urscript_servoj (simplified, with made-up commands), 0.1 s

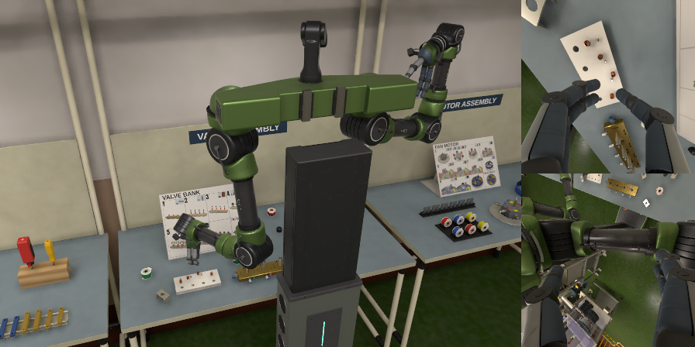R joints 69 68 109 2 111 -2, 164 -448 1665, -18 50 -85, 36 -77 -53, 126, tips 0 -75 146, 12 74 147, -12 74 147. L joints 33 -18 104 37 -67 113, 367 330 937, 1 -1 -100, 91 -43 1, 22, tips 0 20 146, 12 -19 147, -12 -20 147. Torso joints 843. Base. Camera -1059 483 2111, 84 -26 -48, -30 -95 0
right: servoj([1.2080, 1.1843, 1.9050, 0.0421, 1.9407, -0.0381])
right: rq_move(0)
right: set_thumb([0.000, -0.075, 0.146])
right: set_index([0.012, 0.074, 0.147])
right: set_middle([-0.012, 0.074, 0.147])
left: servoj([0.5776, -0.3081, 1.8211, 0.6499, -1.1749, 1.9725])
left: rq_move(210)
left: set_thumb([0.000, 0.020, 0.146])
left: set_index([0.012, -0.019, 0.147])
left: set_middle([-0.012, -0.020, 0.147])
set_torso([0.843])
set_base([0.000, 0.000, 0.0000])

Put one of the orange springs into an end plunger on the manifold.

right: servoj([1.2072, 1.1841, 1.9044, 0.0415, 1.9414, -0.0376])
left: servoj([0.6486, -0.2384, 1.6327, 0.6494, -1.0380, 1.9663])
left: rq_move(216)
left: set_thumb([0.000, 0.019, 0.146])
left: set_index([0.012, -0.018, 0.147])
left: set_middle([-0.012, -0.019, 0.147])
set_base([0.000, 0.000, -0.0005])
